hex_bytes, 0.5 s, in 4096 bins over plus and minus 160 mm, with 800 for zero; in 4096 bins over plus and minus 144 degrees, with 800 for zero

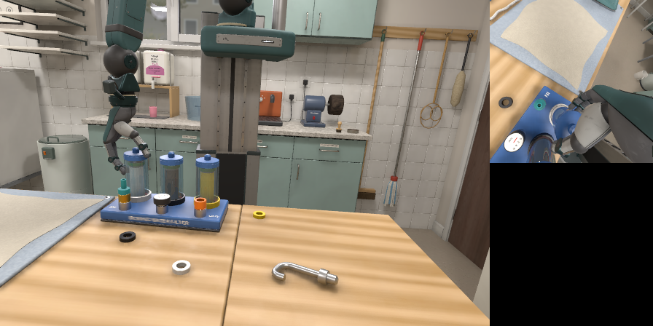R -263 199 700, 58 80 -16, -77 60 22, 67, tips 16 7 125, 21 88 125, 4 89 125. Base. Camera 325, 1 26 96, 100 -5 0

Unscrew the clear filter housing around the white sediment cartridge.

8067EB7FE80062158575C800800800800800800800800800800800800
